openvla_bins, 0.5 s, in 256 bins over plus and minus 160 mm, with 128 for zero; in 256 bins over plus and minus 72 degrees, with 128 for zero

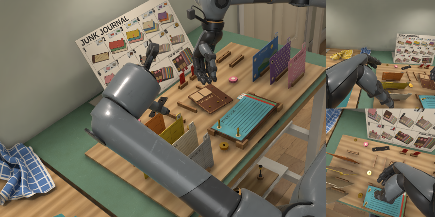R 134 -92 1100, 23 96 -18, -38 25 89, 25, tips 17 26 123, 25 67 125, 6 68 124, -14 68 121. L -51 1 823, 44 27 85, 88 6 -48, 96, tips 17 13 122, 29 -106 123, 6 -107 125, -18 -107 121. Base. Camera 1581, -14 -78 -61

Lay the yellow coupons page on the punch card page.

90 158 96 150 107 146 74 128 127 128 128 129 128 128 129 128 128 129 128 128 128 128 128 128 128 255 128 128 128 128 128 128 128 128 128 128 128 128 128 128 128
